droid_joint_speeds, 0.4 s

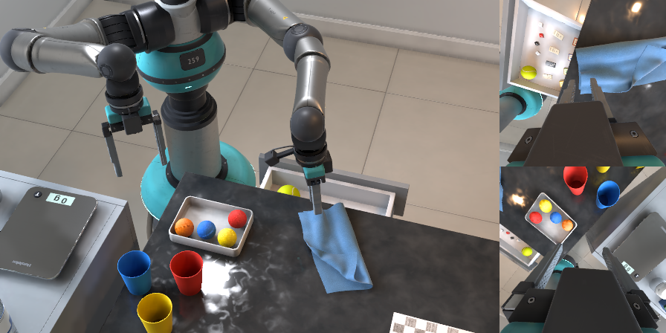R joints 137 51 -116 92 -69 94 -136, 433 -258 952, 18 -2 -98, -14 -99 0, 80. L joints 99 6 -101 41 97 -88 106, 567 75 787, 8 8 -99, 95 -31 5, 29. Torso joints 27. Camera 1386 -457 1923, -63 29 -72, 45 89 -3

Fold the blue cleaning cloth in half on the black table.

[0.00, 0.00, 0.00, 0.00, 0.00, 0.00, 0.00, 0.00, -0.09, -0.03, 0.00, 0.07, -0.05, 0.08, 0.11, 0.64, 0.000]
